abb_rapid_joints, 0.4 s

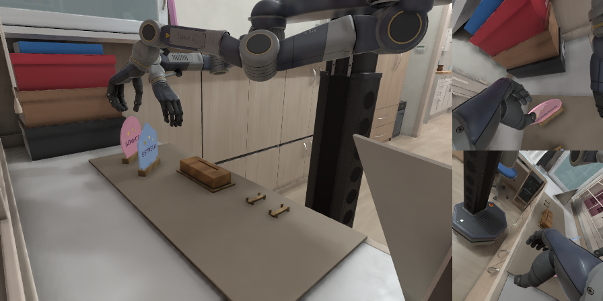R joints 85 73 -87 80 109 -95 -99, 365 -394 102, 1 0 -100, -10 100 0, 74, tips 15 2 124, 21 91 125, 4 91 125, -12 91 122, -27 90 109. L joints -42 81 -39 21 35 -61 6, 535 -321 179, 0 1 -100, -65 76 0, 24, tips 15 -27 125, 21 -66 125, 4 -67 125, -12 -67 121, -28 -69 109. Torso joints 524. Base. Camera 770 542 328, -54 -78 -32, -82 57 2
T_ROB_R: MoveAbsJ [84.7,73.3,-87.5,80.4,109.5,-95.5,-98.8], vmax, fine, tool0;
T_ROB_R: g_MoveTo 74.0;
T_ROB_R: Set_thumb [15.1,1.9,124.4];
T_ROB_R: Set_index [21.0,91.0,125.4];
T_ROB_R: Set_middle [4.3,90.9,125.0];
T_ROB_R: Set_ring [-12.4,91.5,121.6];
T_ROB_R: Set_little [-26.6,89.9,108.8];
T_ROB_L: MoveAbsJ [-41.6,81.3,-39.1,20.8,35.2,-60.7,5.6], vmax, fine, tool0;
T_ROB_L: g_MoveTo 23.9;
T_ROB_L: Set_thumb [15.1,-27.5,124.5];
T_ROB_L: Set_index [20.8,-66.0,125.0];
T_ROB_L: Set_middle [4.1,-66.8,125.1];
T_ROB_L: Set_ring [-12.2,-67.3,121.5];
T_ROB_L: Set_little [-27.8,-69.1,109.0];
Set_torso [524.0];
Set_base [0.0,0.0,0.0];

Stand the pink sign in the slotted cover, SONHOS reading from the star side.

T_ROB_R: MoveAbsJ [84.7,73.3,-87.5,80.3,109.5,-95.5,-98.9], vmax, fine, tool0;
T_ROB_R: g_MoveTo 74.4;
T_ROB_R: Set_thumb [15.1,2.1,124.4];
T_ROB_R: Set_index [21.0,91.2,125.4];
T_ROB_R: Set_middle [4.3,91.1,125.0];
T_ROB_R: Set_ring [-12.4,91.7,121.6];
T_ROB_R: Set_little [-28.0,93.1,107.8];
T_ROB_L: MoveAbsJ [-42.1,78.7,-40.3,20.4,32.2,-57.9,11.7], vmax, fine, tool0;
T_ROB_L: g_MoveTo 15.0;
T_ROB_L: Set_thumb [15.1,-32.5,124.5];
T_ROB_L: Set_index [20.8,-62.0,125.0];
T_ROB_L: Set_middle [4.1,-61.8,125.1];
T_ROB_L: Set_ring [-12.2,-62.3,121.5];
T_ROB_L: Set_little [-27.8,-64.1,109.0];
Set_base [-0.1,-0.1,0.0];
